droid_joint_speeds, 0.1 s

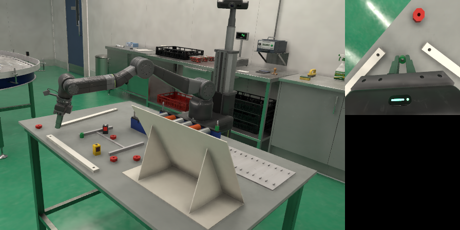R joints 13 78 17 -7 73 29, 838 -270 41, 19 -17 -97, -65 -76 0, 17. Torso joints 456. Base. Camera 1420 1067 569, -69 -66 -31, -71 71 6

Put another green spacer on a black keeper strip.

[-0.07, -0.72, 1.16, -0.04, -0.42, 0.13, 0.94, -0.001, 0.000, 0.000, 0.00]
